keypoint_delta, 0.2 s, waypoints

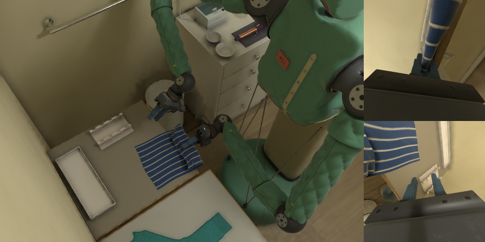R -115 1301 821, -64 64 -42, -54 -77 -35, 36. L 19 1401 731, -83 5 -55, 5 100 3, 14. Base. Camera 2224, 0 85 53, 100 0 0

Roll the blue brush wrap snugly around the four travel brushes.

R500500500 L490474496508516497504525494
